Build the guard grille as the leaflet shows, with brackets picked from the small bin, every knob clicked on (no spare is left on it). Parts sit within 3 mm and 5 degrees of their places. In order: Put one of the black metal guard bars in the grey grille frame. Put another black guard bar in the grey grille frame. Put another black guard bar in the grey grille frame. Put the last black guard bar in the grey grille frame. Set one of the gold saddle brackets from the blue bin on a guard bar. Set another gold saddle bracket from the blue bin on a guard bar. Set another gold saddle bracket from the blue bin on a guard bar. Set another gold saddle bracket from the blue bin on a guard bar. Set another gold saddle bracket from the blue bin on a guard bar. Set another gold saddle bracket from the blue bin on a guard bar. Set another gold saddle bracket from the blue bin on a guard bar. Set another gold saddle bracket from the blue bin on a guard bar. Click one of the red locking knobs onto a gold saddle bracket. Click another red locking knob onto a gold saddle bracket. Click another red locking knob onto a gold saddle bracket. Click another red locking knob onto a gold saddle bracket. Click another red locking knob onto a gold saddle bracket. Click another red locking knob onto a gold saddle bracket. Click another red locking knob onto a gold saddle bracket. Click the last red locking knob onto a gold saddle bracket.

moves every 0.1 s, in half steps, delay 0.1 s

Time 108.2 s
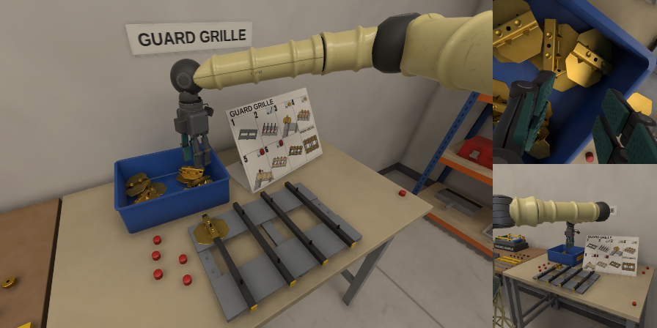C536 R462596393499600492562494422050e579517382

R485498543499538498500e483508499
R484498544500538500500
R483498543498536501500
R483496540497536499500
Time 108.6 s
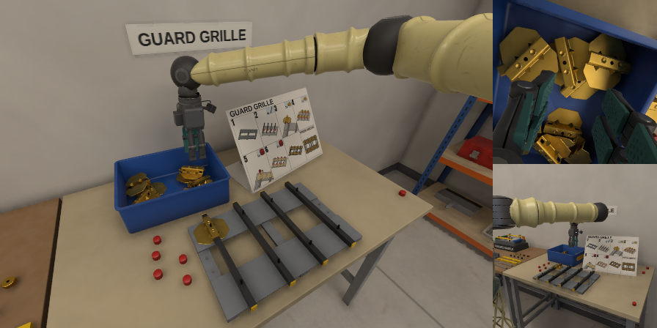C536 R458596403497600491537493408050e575518382

R486500540499538498503
R485506543499538498500
R485516543500536500491
R486536540500536500500
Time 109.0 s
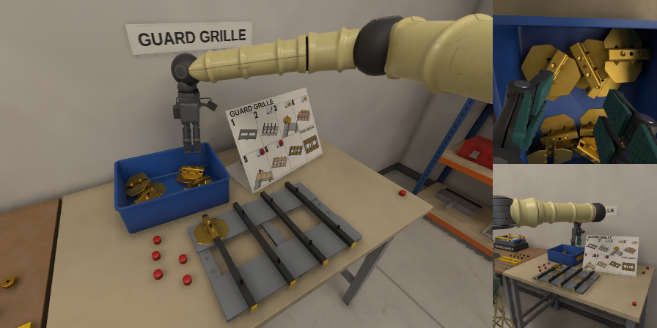C536 R455598413495599490507490401052e570519382

R487550535499534498489
R490554518500522500500
R496550505
R499536498e492520498
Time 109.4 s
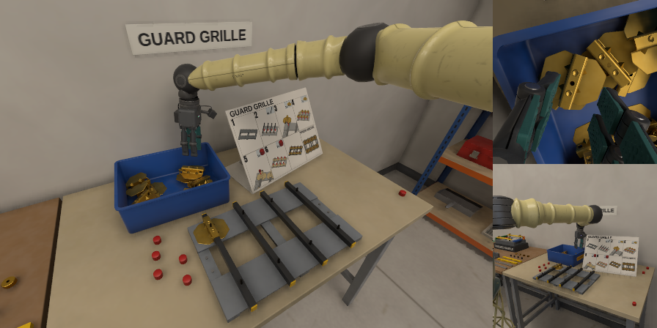C536 R453608418494599490490489401042e565523381

R499522496
R499510496
R501502497502500499503
R501498497502500499503
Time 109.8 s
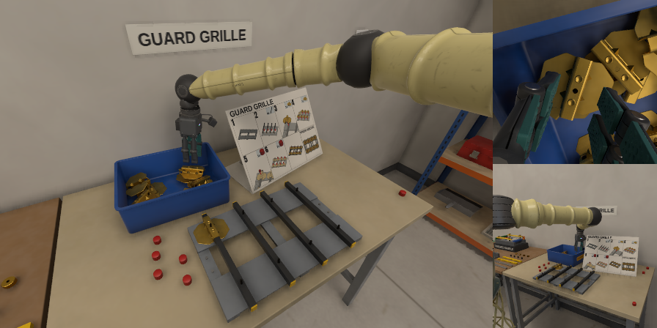C536 R452612418494599490490490401042e564524381

R499496498500500500503
R500498500500500500496
hold
R501498497
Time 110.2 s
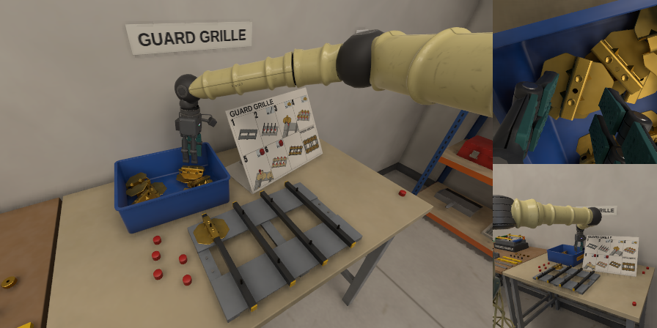C536 R452612418494599490490490401045e564524381

R501498497500500500506
hold
hold
R499502498
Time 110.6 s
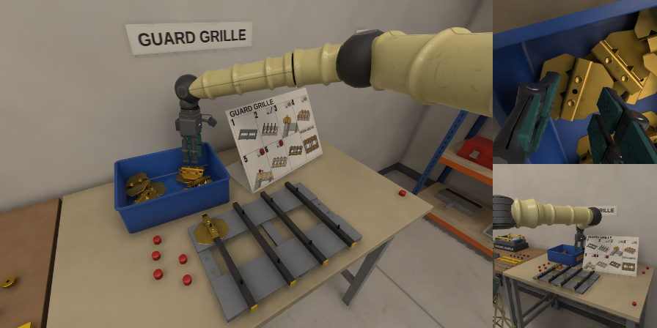C536 R452612418494599490490490401041e564524381

R499504496
R499510496
R501516497500500500497
R501522497500500500507
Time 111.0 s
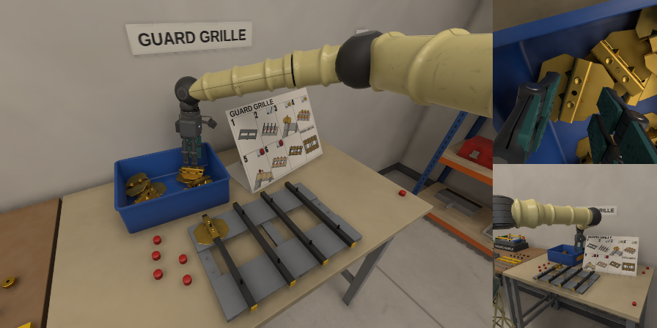C536 R452615418494599490490490401037e563525380

R499524498
R498526497
R498524494500500500497
R498522494
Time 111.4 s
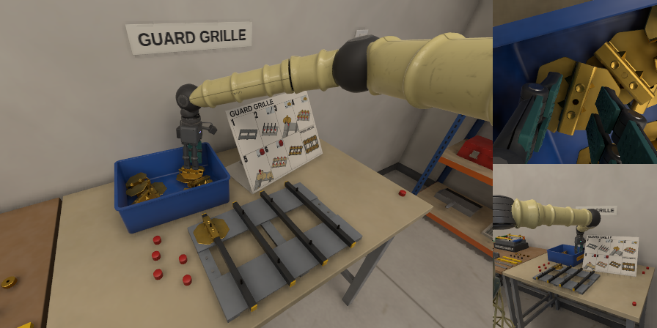C536 R452621417494599490490489401035e562527380

R497518495
R498512497
R499506498
hold
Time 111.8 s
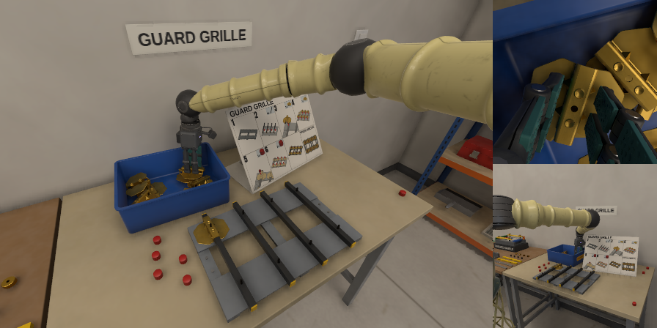C536 R452624417494599490490489401035e561529380

hold
hold
R499498498501500502466
hold
hold
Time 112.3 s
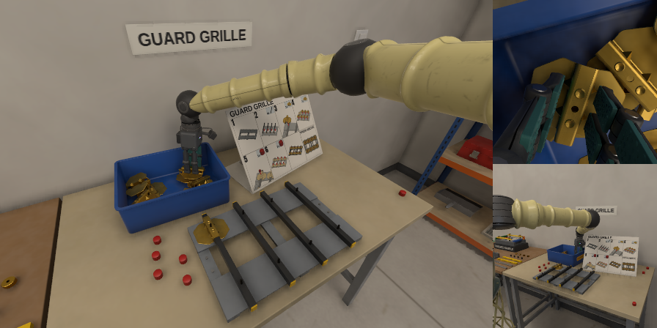C536 R452624417494599490490490401021e561528380

hold
hold
hold
R499494498
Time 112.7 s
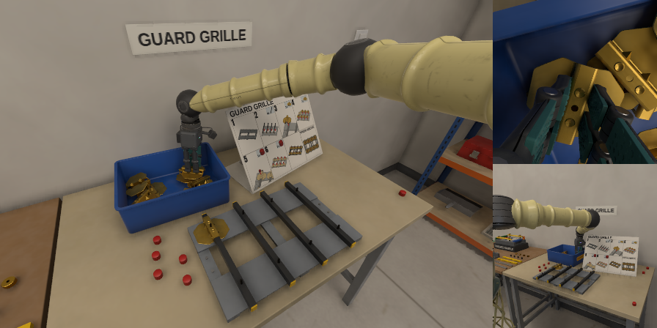C536 R452623417494599490490490401020e561528380

R499484498
R499462498
R498442497
R498426497501504497500e512478504
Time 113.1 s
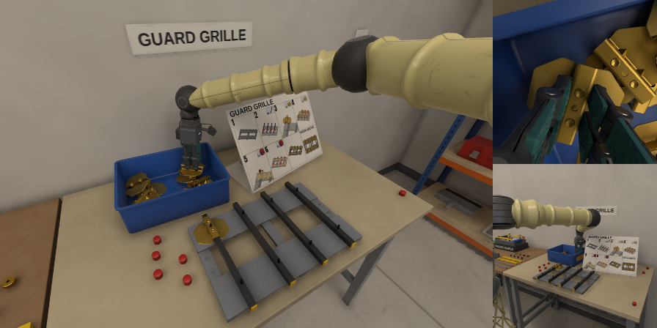C536 R451617417493599491490490401020e563525380

R499418498501508497500
R504420495501514497500
R510426486501518497500
R523448466501526497500
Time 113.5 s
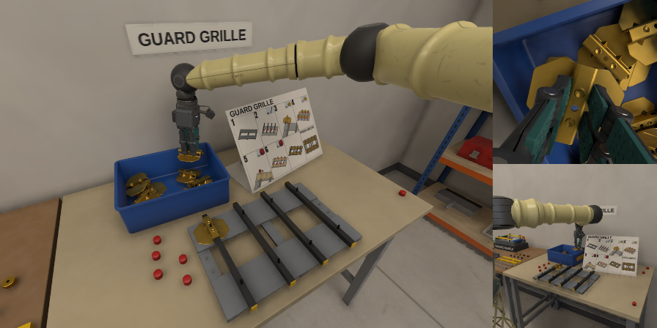C536 R452600416494600492480491402020e567520382

R538470449501532497500
R550484438502534496500
R561492433501536494500
R564498429499536496500
